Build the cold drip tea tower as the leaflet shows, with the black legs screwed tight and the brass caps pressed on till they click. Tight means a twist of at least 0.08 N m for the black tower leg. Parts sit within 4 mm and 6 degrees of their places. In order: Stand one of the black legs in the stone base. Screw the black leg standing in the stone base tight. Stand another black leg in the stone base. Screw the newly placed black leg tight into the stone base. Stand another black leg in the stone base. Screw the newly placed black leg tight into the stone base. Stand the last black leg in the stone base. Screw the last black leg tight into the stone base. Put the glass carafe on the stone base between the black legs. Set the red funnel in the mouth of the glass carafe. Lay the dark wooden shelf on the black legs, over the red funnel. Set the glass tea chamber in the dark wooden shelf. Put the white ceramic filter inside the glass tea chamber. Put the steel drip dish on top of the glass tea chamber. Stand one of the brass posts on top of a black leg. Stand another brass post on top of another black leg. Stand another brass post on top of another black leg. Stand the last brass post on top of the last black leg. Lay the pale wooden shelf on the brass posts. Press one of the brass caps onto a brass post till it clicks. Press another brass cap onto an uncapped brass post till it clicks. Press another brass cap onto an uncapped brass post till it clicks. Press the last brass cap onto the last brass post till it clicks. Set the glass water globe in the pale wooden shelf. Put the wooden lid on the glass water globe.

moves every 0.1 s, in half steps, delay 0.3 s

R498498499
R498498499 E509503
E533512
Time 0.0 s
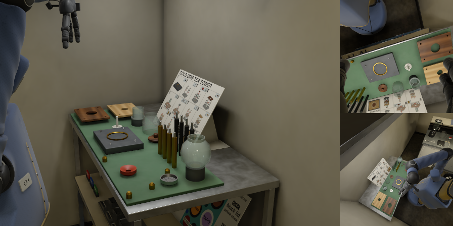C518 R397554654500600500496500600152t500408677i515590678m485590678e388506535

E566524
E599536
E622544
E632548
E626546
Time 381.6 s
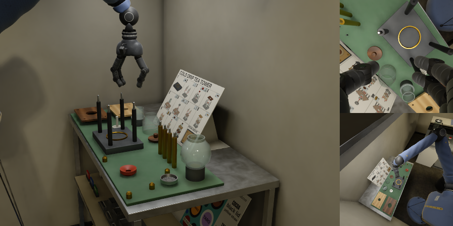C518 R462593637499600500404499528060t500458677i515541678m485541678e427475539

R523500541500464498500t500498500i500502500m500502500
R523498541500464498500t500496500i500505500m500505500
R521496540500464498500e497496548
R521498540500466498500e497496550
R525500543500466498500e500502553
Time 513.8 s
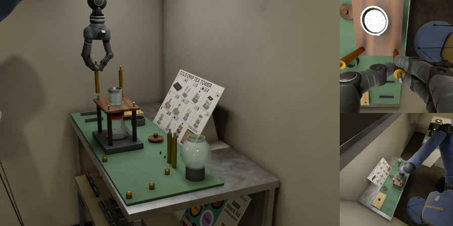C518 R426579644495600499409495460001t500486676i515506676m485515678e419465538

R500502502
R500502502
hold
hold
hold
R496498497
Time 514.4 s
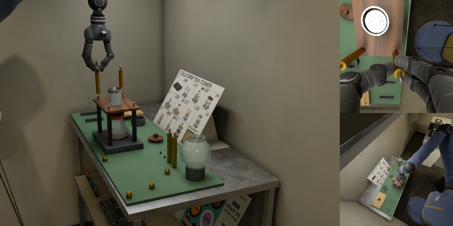C518 R427579644495600499409495460002t500486676i515506677m485515678e420466538

R495498495
hold
hold
hold
hold
R498500502
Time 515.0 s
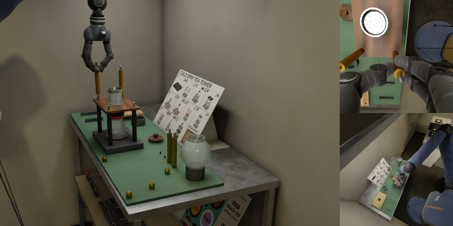C518 R427580643495600499409495460002t500486676i515506677m485515678e420466537

hold
R496500501
R496500501
R498500502
R498500502m500483492
R498500502
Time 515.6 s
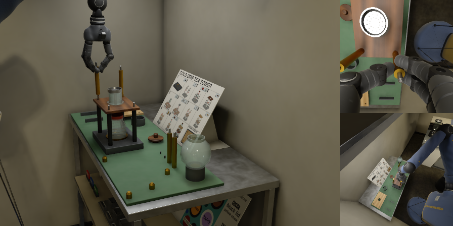C518 R426580643495600499409495460002t500486676i515506677m485515678e420466537

R498500502
R498500502
hold
R498500502
R498500502
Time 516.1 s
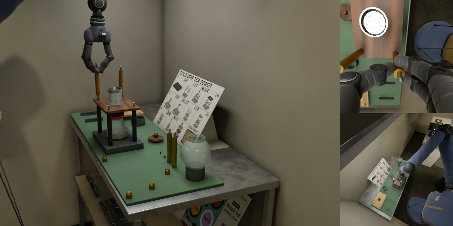C518 R427581643495600499409495460001t500486676i515506677m485514678e420466537

R496500501
R496500501
R498500502
R498500502
R498500502
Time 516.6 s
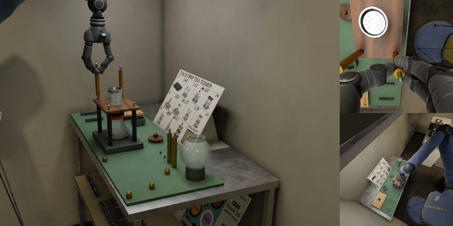C518 R427582643495600499409495460001t500486676i515506677m485514678e421467537

R498500502
R498500502
R497502504
R495502503
R496502501
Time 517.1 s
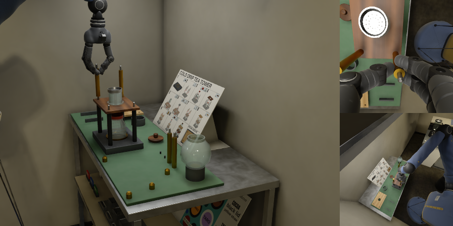C518 R427582643495600499409495460001t500486676i515506677m485514678e421467537

R498502502
R498502502
R498502502
R496502501
R496502501
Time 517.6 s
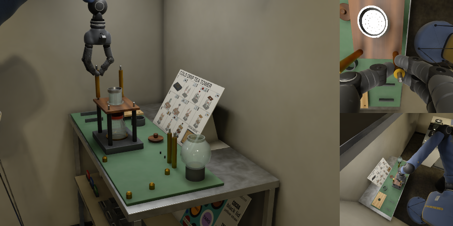C518 R427584643495600499409495460001t500486676i515506677m485514678e422468538

R498502502
R498502502
R498502502
R498502502e500500502
hold
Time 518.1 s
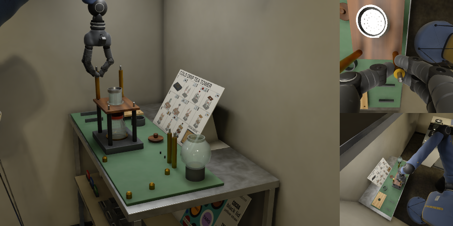C518 R427585643495600499409495460001t500486676i515506677m485514678e422469538

R496500501
hold
R498502502
hold
R498498502
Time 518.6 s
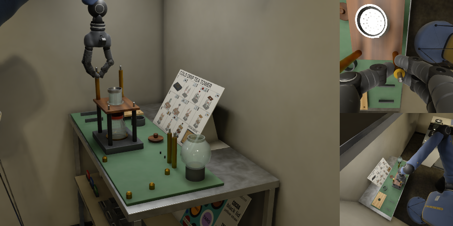C518 R427586643495600499409495460001t500486676i515506677m485514678e422468538

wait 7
R498500502
R498502502
hold
hold
hold
R496502501
hold
hold
R498498502
hold
hold
hold
hold
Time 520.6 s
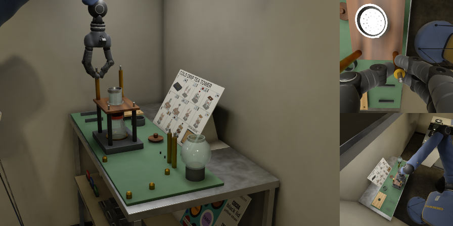C518 R427586643495600499409495460001t500486676i515506677m485515678e422469538

hold
R498498502
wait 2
Rt500507497m500488495
Rt500502499m500497499
Rt500499500i500501500m500501500
Rt500498500i500503500m500502500
Rt500497500i500505500m500503500
Rt500494500i500509500m500505499
Rt500486500i500518500m500512499
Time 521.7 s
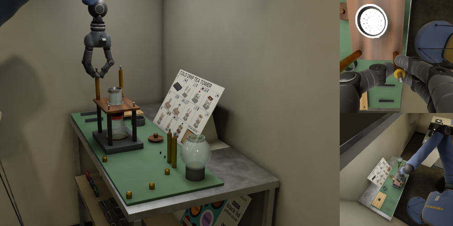C518 R427586643495600499409495460005t500485676i515507677m485517678e422469538

Rt500489501i500517501m500510500
Rt500494501i500512501m500505501
Ri500505501
Ri500501500m500499500
hold
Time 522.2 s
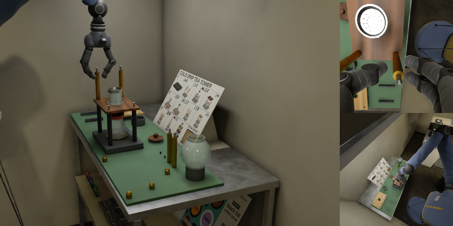C518 R427586643495600499409495460032t500472677i515525678m485528678e422469538

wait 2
R496494501
R496488501
R496476501
R498464502
R498450502
R498440502
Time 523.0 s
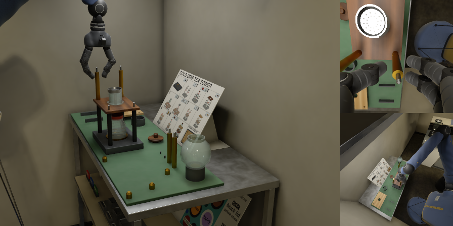C518 R426585643495600499409495460032t500472677i515526678m485527678e421468538

R507432493e470470488
R522432482e467470482
R543454463e479486472
R562482450e492500464
R574496442
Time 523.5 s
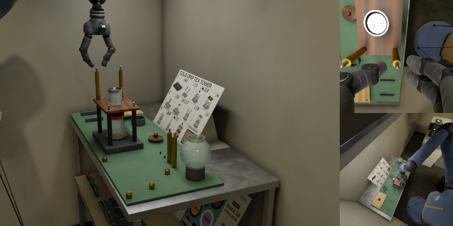C518 R428570642495600499409496460032t500472677i515526678m485527678e414460534

R574498442498500498500
R571498444499500496500
R569496444
R570498442e499508473
R572500442e498506477
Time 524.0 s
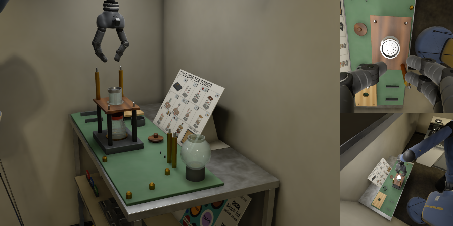C518 R446566627495600499409495460032t500472677i515526678m485527678e413462524

R572498442e500508480
R572498442499500496500m500499500e502510480
R572498442e503510482
R569496444e505510487
R571496444e506510491
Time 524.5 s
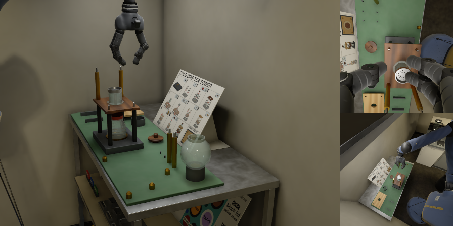C518 R467566611496600500409496460032t500472677i515526678m485527678e412464517

R571496444499500496500e507510495
R571500444e511512496
R569506444e514516499
R564524449e521524496
R555546457e528532493
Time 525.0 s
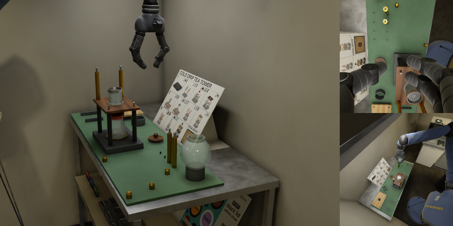C518 R487566595497600500409498460031t500472677i515526678m485526678e414466514

R538568470499500496500e531540487
R522582482e532546481
R507590493e532550481
R498592502e532550483
R495592503e537566474
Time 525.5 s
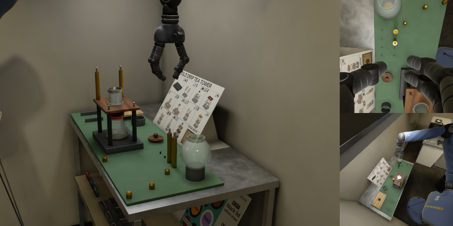C518 R502578583498600500408498460031t500472677i515526678m485526678e420474511

R496592501e542578469
R496592499
R496586501
R495574503e530568481
R495566503e528570479
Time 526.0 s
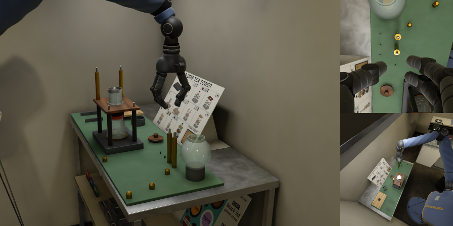C518 R503604582499600499408499460031t500472677i515526678m485526678e429490506

R498558500
R498548502
R498538502
R496530501
R498520502
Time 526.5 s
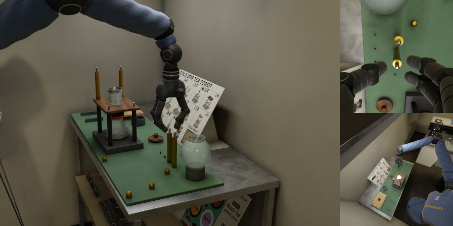C518 R503624582499600500408499460031t500472677i515526678m485526678e435503504

R498512502
R498504502
hold
hold
Rt500505500i500496500m500496500
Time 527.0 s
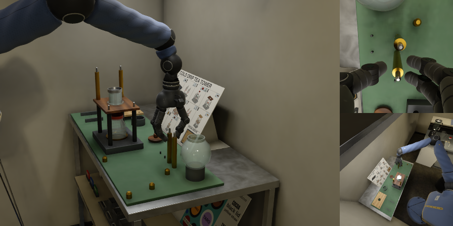C518 R503631582499600500409499460031t500472677i515526678m485526678e437507504

Rt500506500i500495500
Rt500506500m500495500
Rt500506500i500495500m500495500
Rt500506500i500495500m500496500
Rt500506500i500495500m500495500
Rt500506500i500495500m500495500
